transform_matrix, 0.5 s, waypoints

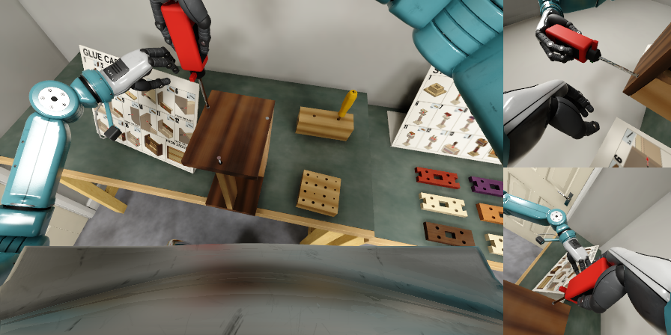R 463 112 1237, 0 1 -100, 43 90 1, 35, tips 5 21 123, 20 68 125, 5 72 126. L 532 197 1121, 63 -42 -65, -32 62 -72, 21, tips 15 -29 124, 21 -64 126, 4 -65 125. Base. Head 0 62. Camera 94 0 1477, 47 0 -88, 0 -100 0
right matrix: -0.901 0.434 -0.004 0.463 0.434 0.901 0.014 0.112 0.010 0.011 -1.000 1.237; gripper: 0.035; thumb: 0.005 0.021 0.123; index: 0.020 0.068 0.125; middle: 0.005 0.072 0.126
left matrix: -0.704 -0.322 0.633 0.532 -0.662 0.619 -0.422 0.197 -0.256 -0.716 -0.649 1.121; gripper: 0.021; thumb: 0.015 -0.029 0.124; index: 0.021 -0.064 0.126; middle: 0.004 -0.065 0.125
base: 0.000 0.000 0.000
head: 0.000 1.084

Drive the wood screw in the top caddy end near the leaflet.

right matrix: -0.895 0.447 -0.005 0.465 0.447 0.895 -0.003 0.110 0.003 -0.005 -1.000 1.222; gripper: 0.020; thumb: 0.020 0.067 0.103; index: 0.020 0.036 0.111; middle: 0.005 0.050 0.118
left matrix: -0.704 -0.323 0.632 0.533 -0.662 0.619 -0.422 0.196 -0.255 -0.716 -0.650 1.120; thumb: 0.015 -0.028 0.125
